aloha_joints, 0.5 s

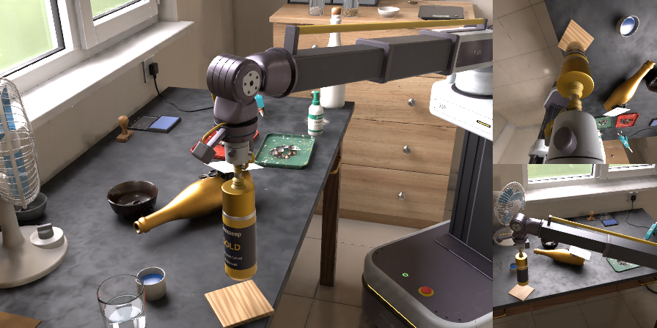R joints -19 100 272 272 0 -100 155, 1003 333 246, 0 0 -100, 70 -71 0, 0. Torso joints 530. Camera 1363 1081 716, -40 -80 -46, -89 46 -3
[-0.337, 1.737, 0.272, 0.272, -0.002, -1.741, 2.698, 0.00, 0.530]

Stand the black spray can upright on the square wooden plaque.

[-0.343, 1.697, 0.277, 0.277, -0.001, -1.698, 2.705, 0.00, 0.530]
